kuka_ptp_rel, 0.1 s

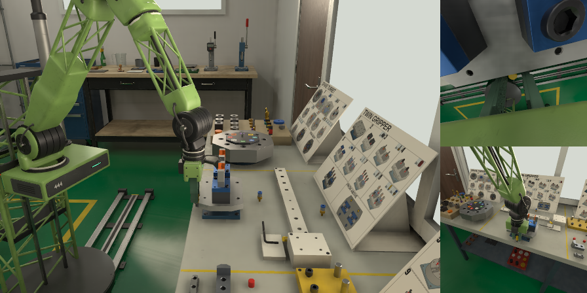R joints 5 35 117 0 28 -25, 748 -66 23, 0 0 -100, 34 -94 1, 27. Torso joints 580. Camera 1154 -875 535, -35 87 -35, 93 37 0

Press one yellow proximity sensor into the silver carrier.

; hold
